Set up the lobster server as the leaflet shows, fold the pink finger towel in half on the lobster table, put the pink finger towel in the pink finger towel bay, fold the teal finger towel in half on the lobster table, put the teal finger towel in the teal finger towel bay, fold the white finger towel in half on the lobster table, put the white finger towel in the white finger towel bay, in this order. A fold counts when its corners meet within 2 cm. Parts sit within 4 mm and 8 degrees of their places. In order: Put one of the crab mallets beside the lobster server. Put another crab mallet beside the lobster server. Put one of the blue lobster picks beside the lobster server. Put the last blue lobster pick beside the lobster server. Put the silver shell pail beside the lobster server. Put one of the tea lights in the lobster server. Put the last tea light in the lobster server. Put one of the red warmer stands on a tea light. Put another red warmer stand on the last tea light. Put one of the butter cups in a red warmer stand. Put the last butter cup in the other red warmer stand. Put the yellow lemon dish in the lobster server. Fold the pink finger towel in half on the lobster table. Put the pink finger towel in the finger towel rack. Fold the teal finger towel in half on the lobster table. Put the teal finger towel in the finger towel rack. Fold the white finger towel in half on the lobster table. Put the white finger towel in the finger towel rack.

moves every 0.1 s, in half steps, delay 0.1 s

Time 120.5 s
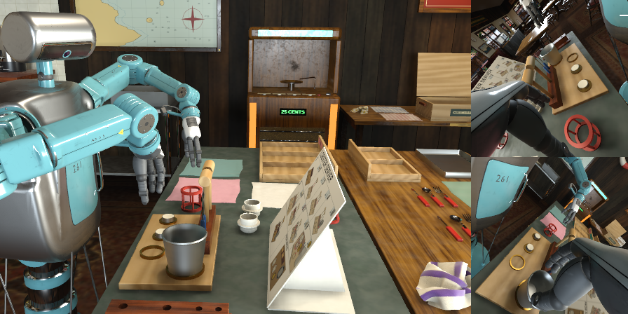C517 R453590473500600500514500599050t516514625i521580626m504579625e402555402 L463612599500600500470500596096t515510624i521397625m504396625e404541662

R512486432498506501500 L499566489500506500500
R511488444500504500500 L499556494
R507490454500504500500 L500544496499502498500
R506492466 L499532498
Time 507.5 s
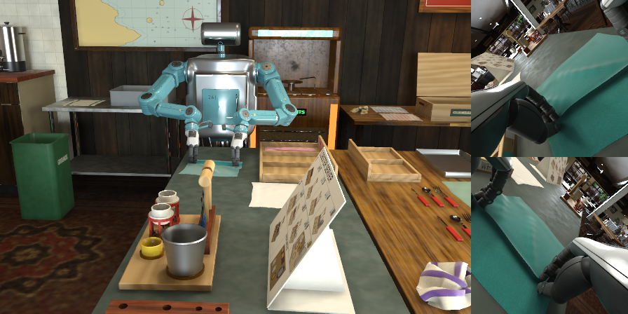C517 R455648725500600497500497400000t515532624i520547624m504545625e393594791 L501648717500600493510507599002t516461623i521448625m504442623e563606789

R500482498 L500480500502500500500
R500482498 L500480500504500500500
R498482496502500498500 L500482500504500500500m500501500
R498482496 L500482502504500500500
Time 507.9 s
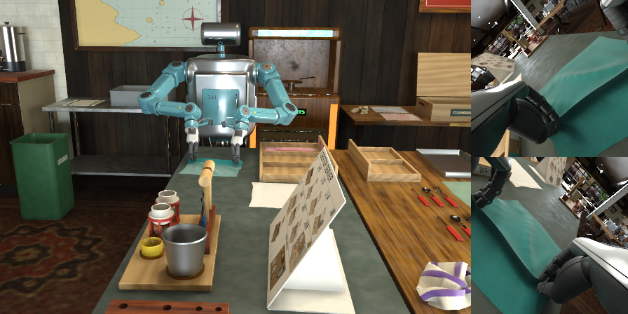C517 R454644724500600497500497400000t515532624i520547624m504545625e392592790 L501644717500600495510505599002t516461623i521448625m504442624e563604787

R500482496502500500500 L498482502506500500500
R500482496502500500500 L498482502506500500500i499509497
R500484498504500500500 L498482500504500500500
R498484498 L498484500504500500500t501490497
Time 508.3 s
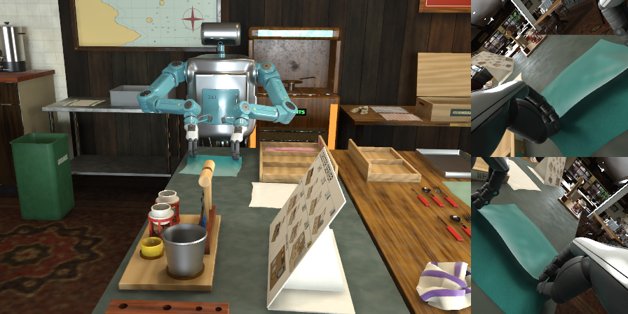C517 R454640723501600499500499400000t515532624i520547624m504545625e392591789 L501641718500600498510502600001t515461623i521448625m504443624e563603786

L500490502
L500496500m500501500
hold
Lt501489497i499510497
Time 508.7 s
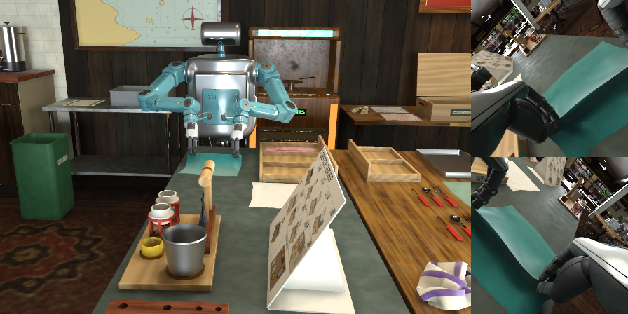C517 R454638723501600500500500400000t515532624i520547624m504545625e392590789 L501639718500600500510500600001t515461623i521448625m504443624e562602785

Li499510496
R500500500 Lm500502499
Lt502488496i499511496
hold
hold
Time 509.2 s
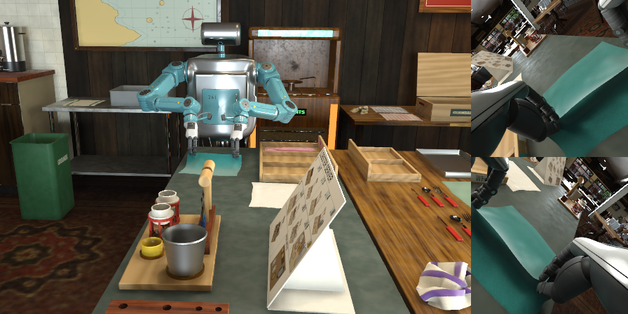C517 R454638723501600500500500400000t515532624i520547624m504545625e392590789 L501639718500600500510500600000t515461624i521448626m504444624e562602785

Lm500502500
Lt502487496
hold
Li499512495m500502499
Lt502487495
R500498500 L500498500m500503499
R500490500 L500492502
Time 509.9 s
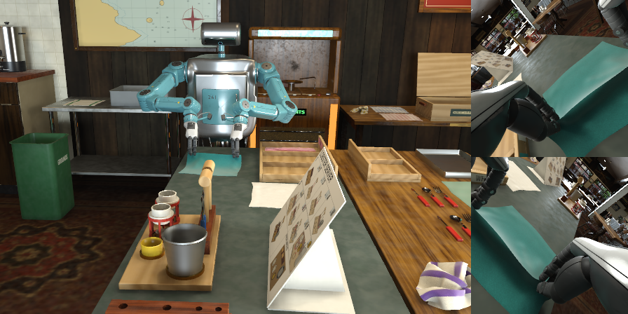C517 R454638723501600500500500400000t515532624i520547624m504545625e392590789 L501639718500600500510500600000t515461624i521448626m504444624e562602785

R500480498 L500482502
R498470498 L502470504
R500464500 L500462506
R500462502 L500460508
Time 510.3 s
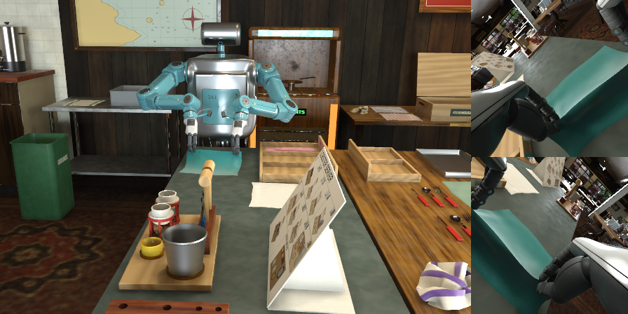C517 R454632723501600500500500400000t515532624i520547624m504545625e392588788 L501633719500600500510500600000t515461624i521448626m504445624e563600784

R500460504e496476492 L500460508
R500462508 L501460512
R499462510 L501462518
R499464516 L501464520e510482493
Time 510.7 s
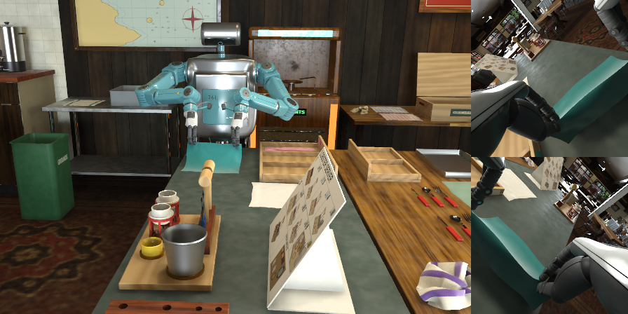C517 R454624725501600500500500400000t515532624i520547624m504545625e391583787 L501624722500600500510500600000t515461624i521448626m504445624e564598783

R501464518 L501466522
R501468522 L501468526
R499470526 L502470528502502500500
R500472528 L502470530
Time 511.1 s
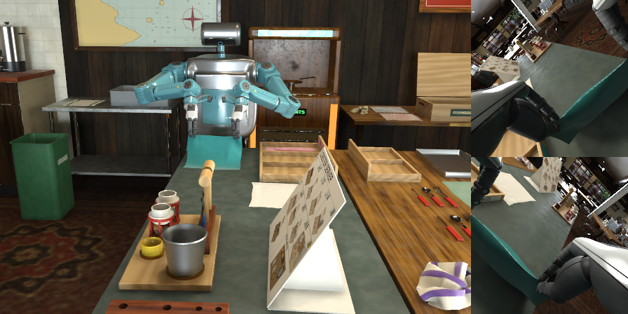C517 R454617729501600500500500400000t515532624i520547624m504545625e389581787 L501618727500600500510500599000t515461624i521448626m504445624e566595782

R500472528 L502472530
R500474530 L502472530
R500476530 L502474530
R499478526 L501476526
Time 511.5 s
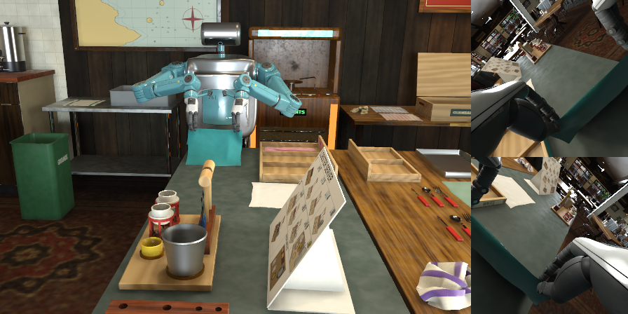C517 R454612736501600500500500400000t515532624i520547624m504545625e387579788 L502612734500600500511500599000t515461624i521448626m504445624e567594782

R499480520 L501480522
R501486514 L499486516
R501490510 L499490510
R500496506
